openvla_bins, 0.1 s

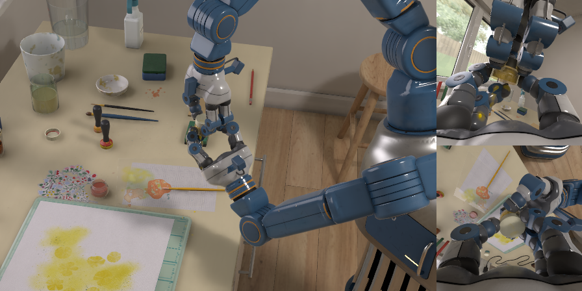R -28 -58 1452, -8 78 62, 61 53 -59, 25, tips 0 -24 115, 18 23 117, -15 26 118. L -21 -29 1474, -50 -86 8, 85 -48 22, 18, tips 0 21 114, 17 -30 119, -15 -9 111. Camera 1142, 5 -78 -63

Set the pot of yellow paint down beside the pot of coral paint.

128 128 128 128 128 128 23 128 128 128 128 128 128 128 128 128 128 128 128 128 128 128 5 128 128 128 128 128 128 128 128 128
